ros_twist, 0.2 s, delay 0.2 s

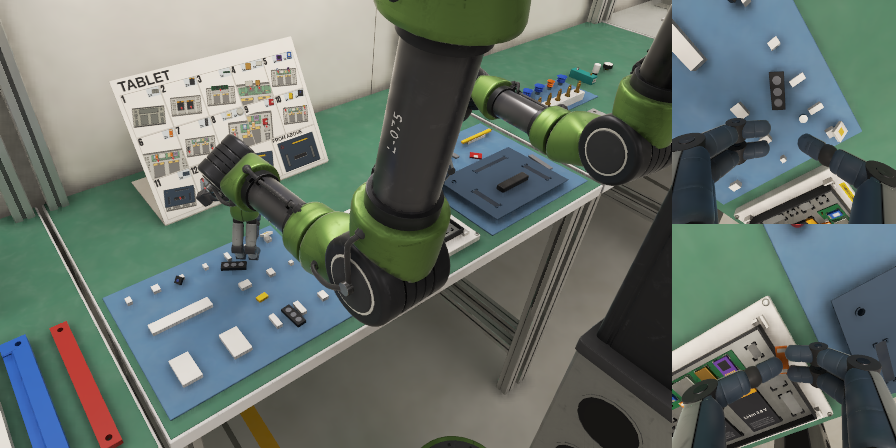R 462 -215 47, 0 -1 -100, -39 -92 1, 3, tips 0 -10 129, 12 10 131, -12 10 131. L 506 183 47, 0 0 -100, 76 -65 0, 26, tips 0 22 129, 12 -21 131, -12 -21 131. Base. Camera -180 516 722, 61 -47 -64, -60 -80 2

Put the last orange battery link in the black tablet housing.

right_twist: {linear: {x: -0.025, y: 0.127, z: -0.026}, angular: {x: -0.02, y: 0.00, z: 0.52}}
right_gripper: {position: 0.000}
right_thumb: {thumb_x: 0.000, thumb_y: 0.000, thumb_z: 0.000}
right_index: {index_x: 0.000, index_y: 0.000, index_z: 0.000}
right_middle: {middle_x: 0.000, middle_y: 0.000, middle_z: 0.000}
left_twist: {linear: {x: 0.016, y: 0.046, z: -0.027}, angular: {x: 0.02, y: -0.01, z: 0.18}}
left_gripper: {position: 0.026}
left_thumb: {thumb_x: 0.000, thumb_y: 0.000, thumb_z: 0.000}
left_index: {index_x: 0.000, index_y: 0.000, index_z: 0.000}
left_middle: {middle_x: 0.000, middle_y: 0.000, middle_z: 0.000}
cmd_vel: {linear: {x: 0.000, y: 0.000}, angular: {z: 0.00}}
